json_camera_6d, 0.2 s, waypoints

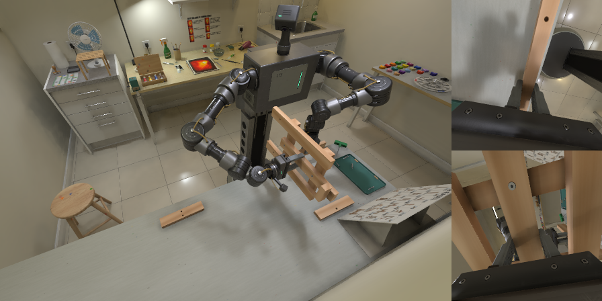R 315 42 873, 92 -30 27, 2 69 72, 47. L 455 -1 1175, 3 68 73, -40 -66 63, 19. Base. Camera 975, -2 -69 -73
{"right": {"position": [0.315, 0.042, 0.873], "rotation": [0.399, 0.659, -0.638, 0.016, 0.690, 0.723], "gripper": 0.047}, "left": {"position": [0.455, -0.001, 1.175], "rotation": [-0.917, 0.307, -0.255, -0.398, -0.664, 0.633], "gripper": 0.019}, "base": [0.000, 0.000, 0.000]}

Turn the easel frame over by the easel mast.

{"right": {"position": [0.315, 0.039, 0.872], "rotation": [0.399, 0.661, -0.636, 0.027, 0.685, 0.729], "gripper": 0.038}, "left": {"position": [0.422, 0.018, 1.193], "rotation": [-0.918, 0.303, -0.258, -0.397, -0.662, 0.635], "gripper": 0.000}, "base": [0.000, 0.000, 0.000]}
